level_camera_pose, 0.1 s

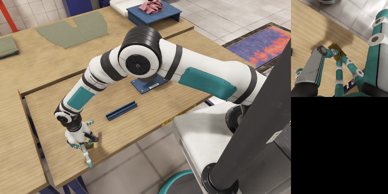R -300 812 445, 0 100 0, -99 0 -16, 10, tips 0 -20 145, 112 -37 130, 6 7 147, -6 7 147, -113 -37 129. Base. Camera 892, -1 74 67, 100 2 0
R425703361500600500401500484010t500500500i500500500m500500500r500500500l500500500 B500500500

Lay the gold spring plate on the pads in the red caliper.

R427696364500600500401500483000t500511494i499500501m492492493r509491493l499500499
